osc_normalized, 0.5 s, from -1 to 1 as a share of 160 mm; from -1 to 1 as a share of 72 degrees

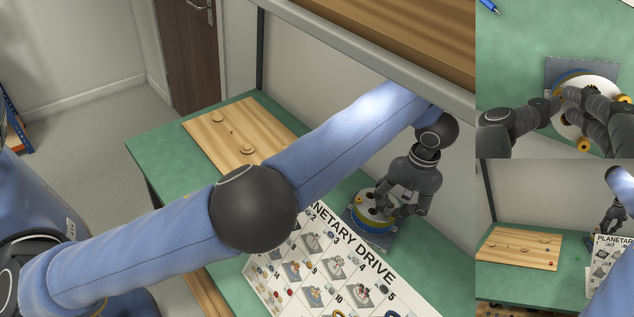R 890 -472 116, 0 0 -100, -42 91 0, 2, tips 0 -3 174, 15 18 177, -15 25 178. Base. Camera 293 -747 844, 34 62 -71, 87 -49 -2

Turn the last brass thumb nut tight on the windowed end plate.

[-0.020, -0.036, -0.001, -0.003, -0.003, -0.714, 1.00, 0.000, 0.000, 0.000, 0.000, 0.000, 0.000, 0.000, 0.000, 0.000, 0.000, 0.000, 0.000]
